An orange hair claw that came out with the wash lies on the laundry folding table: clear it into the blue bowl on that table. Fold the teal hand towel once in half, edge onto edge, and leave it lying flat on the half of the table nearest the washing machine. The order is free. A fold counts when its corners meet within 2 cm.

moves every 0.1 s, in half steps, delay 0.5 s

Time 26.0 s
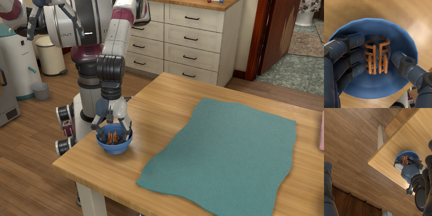C534 R419581469500600500596500528126t500425645i523574647m500574647r477574647e349542501 L460653433494599490400494498038t500528645i523473647m500473647r477474646e470571515

L500420500t500496500r500506500
L500442500r500505500
L502468499
hold
hold
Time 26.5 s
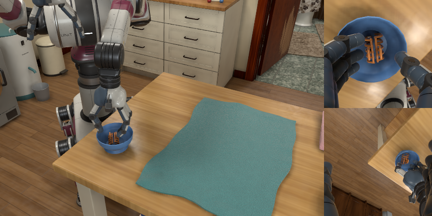C534 R419580469500600500596500528126t500425645i523574647m500574647r477574647e349542501 L460639433494599489400494499043t500533646i523473646m500473647r477467647e470565517

hold
hold
hold
hold
L498500501
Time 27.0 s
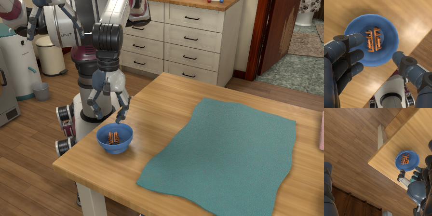C534 R419581469500600500596500528126t500425645i523574647m500574647r477574647e349542501 L460631433494599489400494499039t500529646i523473647m500473647r477472647e469563518

hold
hold
hold
Li500499500
Lt500507502i500489502m500493502r500490502
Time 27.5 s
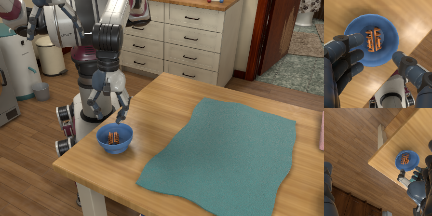C534 R419580469500600500596500528126t500425645i523574647m500574647r477574647e349542501 L460631433494599489400494499039t500529646i523473647m500473647r477472647e469563518

Lt500522504i500469502m500478503r500469502
Lt500537502i500440491m500464502r500440491
Lt500536499i500444486m500462498r500444486
Lt500529495i500462485m500473496r500462485
Lt500518495r500483490
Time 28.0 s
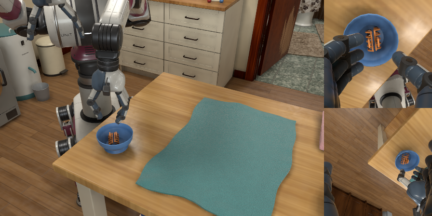C534 R419581469500600500596500528126t500425645i523574647m500574647r477574647e349542501 L460631433494599489400494499041t500530646i523470647m500471647r477470647e469563518

Li500489492m500495498r500488491
Lt500504498i500492493
hold
Ri500505498r500505498
Ri500514493r500514493 Lt500501500i500496496
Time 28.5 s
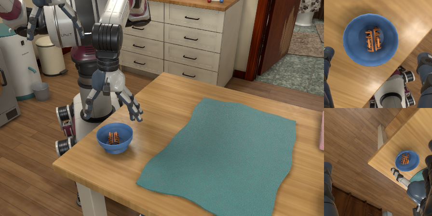C534 R419581469500600500596500528126t500425645i523574647m500574647r477574647e349542501 L460631434494599489400494499124t500570647i523407636m500429648r477407636e469563518

Ri500523487r500523487 Li500496496
hold
Ri500513491r500513491
Ri500509493r500509493
hold
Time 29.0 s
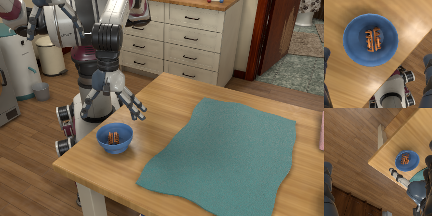C534 R419581469500600500596500528126t500425645i523579645m500574647r477579645e349542501 L460631434494599489400494499126t500576645i523401632m500426646r477397629e469563518

Li500496496
Rt500504500m500496500 L503500503500498500500t500495500m500505500
Rt500512500m500488500 L520504516502488504500t500488500m500512500
L544506532501476508500t500488500i500496496m500512500
Rt500510499m500490499 L568508549502462514500t500490500m500511500
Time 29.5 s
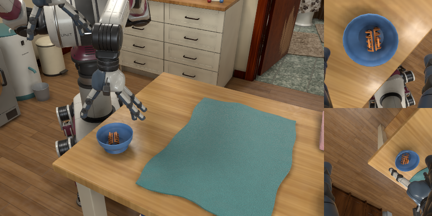C534 R419581469500600500596500528126t500424645i523601631m500574647r477601631e349542501 L460631434494599489400494499126t500576645i523401633m500426646r477397629e469563518

Rt500508499m500490499 L585512562503454518500t500492500m500511500
Rt500507500m500489500 L595514571504446520500t500494500m500511500
Rt500506500m500488500 L601516575507442521500t500494500m500511500
Rt500507500m500487500 L604514578509442522500t500493499m500511500e580464551
Rt500507500m500488500 L606516577511442521500t500493499m500512500e582474550
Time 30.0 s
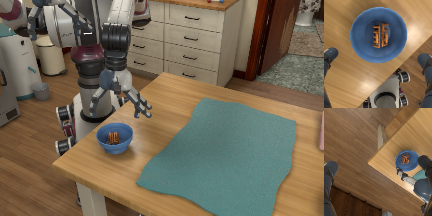C534 R419581469500600500596500528109t500435645i523603629m500562647r477603629e349542501 L466632438492599489401490487109t500565645i523402633m500438647r477397629e472558521

Rt500508500m500488500 L606516577511442521500t500492499m500512500
Rt500509500m500488500 L607516579514444522500t500492500m500512500
Rt500509500m500489500 L605516580516444523500t500491500m500511500
Rt500510500m500495500 L606518577518444523500t500490500m500505500
Rt500509500m500496500 L605518575518444523500t500490500m500504500
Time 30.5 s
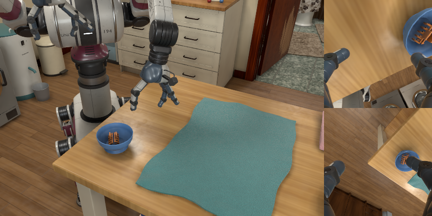C534 R419581469500600500596500528082t500444645i523603629m500545646r477603629e349542501 L491636457479597486424475440083t500555645i523402633m500454647r477397629e490545534

Rt500509500 L604516578518446523500t500490500
Rt500511500 L606516577521446524500t500488500
Rt500503499m500494499 L603516576523448523500t500494499i500497497m500512497r500501501e561528533
Rt500512497i500497502m500480494r500497502 L595516571522452521500t500498500i500496496m500501500r500500499
Rt500502500i500499500m500499500r500499500 L585514562521458519500t500496499m500505499r500501500
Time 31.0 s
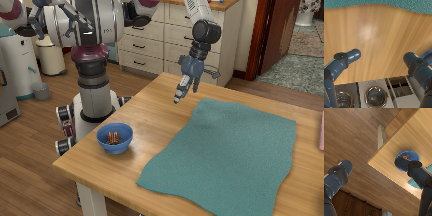C534 R419581469500600500596500528057t500456645i523603629m500531647r477603629e349542501 L519640477466593484470473408058t500544645i523402633m500469647r477397629e510542546

Rt500512498i500499501m500490497r500499501 L568510549518468516500t500497500i500496496m500495501r500499499
Rt500500501i500502498m500511503r500502498 L550510537514476512500
Rt500500501 L528506521507486506500r500497498
Rt500497501 L510502509r500497497
Ri500504497r500504497 Lr500498498
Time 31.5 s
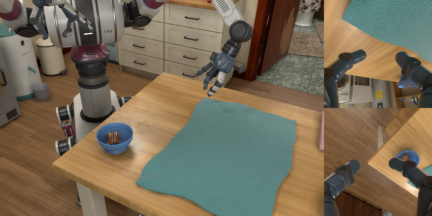C534 R419581469500600500596500528033t500468644i523601631m500519644r477601631e349542501 L545644497455587482520490403041t500534645i523402633m500475646r477399630e526548556

Ri500504496r500504496 Li500496496
hold
R500502500i500504497r500504497 L499498498
R499508498e501494508
R501514497e504494509 Li500496497
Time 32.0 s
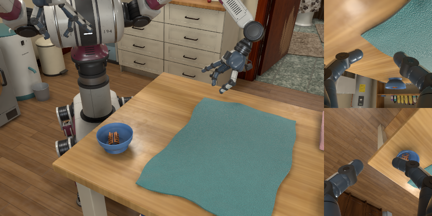C534 R419580469500600500596500528040t500470645i523599633m500528647r477599633e349542501 L554645504451585481535500406042t500531645i523403634m500471647r477398630e532552558

R503520497i500501499r500501499e503500507 L500498500e498504501
R500524496503500501500e502506506 Le496504502
R499530498e501510502 Li500496496e494504500
R501532497e497516499 L500496500e493506499
R502534499e496522495 Li500496497e489508494
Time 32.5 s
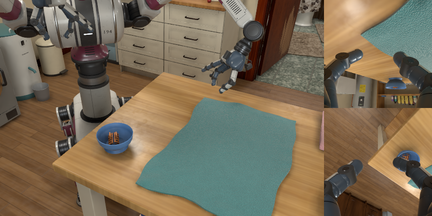C534 R419582469500600500596500528041t500470645i523603629m500529647r477603629e349541502 L553645503451585481535500406042t500531645i523403634m500471647r477398629e531552558

R501540497e494532485 L501500502501500502500i500498498e467508462
R501542497e488546470 Li500496497e437512418
R497542499e484564451 Li500498498e423524394
R498542501e483576440 Li500499499e426538392
R500540500e487578438 Le437550401
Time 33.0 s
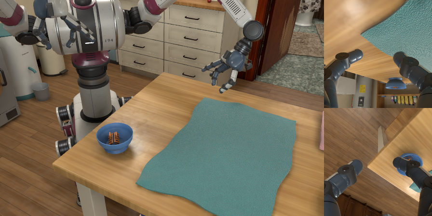C534 R420589468499600502596500527041t500470645i523603629m500529647r477603629e350543502 L553645504452585481535499406042t500531645i523401632m500471647r477397629e530553558

R501538502e492578440 Li500498498e449558411
R499538503e496578443 Le460562419
R499536503e498572449 L500500500e470562428
R501530502e501562456 L500502500e479558439
R500526504e502554462 Le485552450
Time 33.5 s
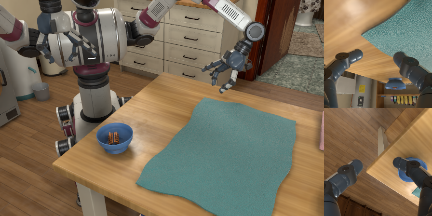C534 R420601468499600501596500528041t500470645i523603629m500529647r477603629e346557493 L554645504451585481535500406042t500531645i523399631m500471647r477397629e516558539

R499524503500500500500e501548467 Le492546460
R499522503e502538473 L500504500e495538467
R501516502500500500500e503528481 L500504500e497530477
R500508504e502518488 Le498520486
R499504503500500500500e501514491
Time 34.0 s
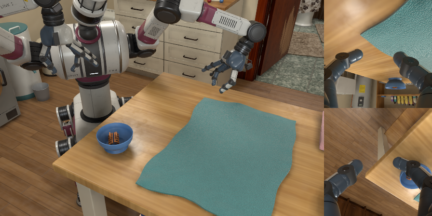C534 R420610468500600501596500528041t500470645i523603629m500529647r477603629e345576479 L554645503452585481535499406042t500531645i523399631m500471647r477397629e505573518

Re500506496
L500502500
hold
hold
hold
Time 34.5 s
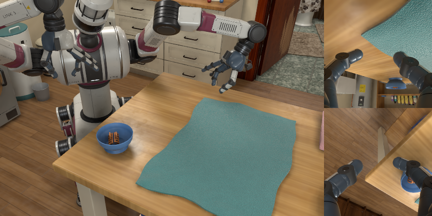C534 R419614469500600500596500528041t500470645i523603629m500529647r477603629e346585473 L554645503451585482535500406042t500531645i523399631m500471647r477397629e503583511

R516508487496500500500
R534518468490500498500
R555528451485500495500
R570534438481502495500
R579538430478502494500
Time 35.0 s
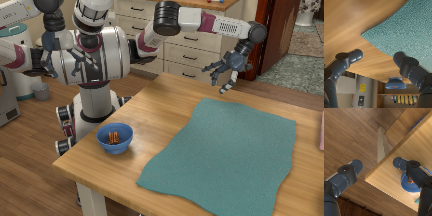C534 R419614469500600500596500528041t500470645i523603629m500529647r477603629e346586472 L554645503451585482535500406042t500531645i523399631m500471647r477397629e504583511

R586542425475500493500e560516483
R587544422475500491500e563518484
R587544422475500491500e562520487
R587542422473500492500e567532483
R588544424473500492500e572542481
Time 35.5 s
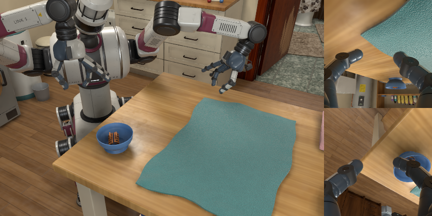C534 R432620458502599489596501527041t500470645i523603629m500529647r477603629e353586471 L553645503451585482535500406042t500531645i523399631m500471647r477397629e504583511

R589546422475502491500e571540488 Le503504497
R587544422475502491500e572534496
R588540424473500492500e573532504 Le500494504
R586544425473500492500e576538505
R580542427475500493500
